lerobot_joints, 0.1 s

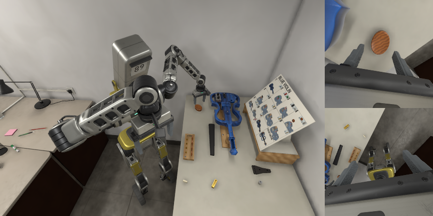R joints 131 18 -87 73 -55 115 -116, 396 -73 495, 0 0 -100, 0 -100 0, 110. L joints 61 145 -114 114 99 -44 -53, -12 553 76, 0 0 -100, -25 -97 0, 70. Torso joints 481. Base. Camera 704 -205 931, -65 37 -66, 56 83 -9
{"right_j1.pos": 130.6, "right_j2.pos": 18.3, "right_j3.pos": -86.7, "right_j4.pos": 73.2, "right_j5.pos": -55.2, "right_j6.pos": 114.6, "right_j7.pos": -116.1, "right_grip.pos": 100, "left_j1.pos": 61.2, "left_j2.pos": 144.6, "left_j3.pos": -113.9, "left_j4.pos": 114.4, "left_j5.pos": 98.6, "left_j6.pos": -44.0, "left_j7.pos": -53.3, "left_grip.pos": 63, "t1.pos": 481.2, "forward.pos": 0.0, "left.pos": 0.0, "turn_left.pos": 0.0}

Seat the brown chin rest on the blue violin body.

{"right_j1.pos": 130.5, "right_j2.pos": 18.4, "right_j3.pos": -86.7, "right_j4.pos": 73.5, "right_j5.pos": -55.2, "right_j6.pos": 114.4, "right_j7.pos": -116.0, "right_grip.pos": 100, "left_j1.pos": 58.4, "left_j2.pos": 141.0, "left_j3.pos": -117.5, "left_j4.pos": 113.9, "left_j5.pos": 98.8, "left_j6.pos": -37.4, "left_j7.pos": -53.7, "left_grip.pos": 63, "t1.pos": 482.1, "forward.pos": 0.0, "left.pos": 0.0, "turn_left.pos": 0.0}
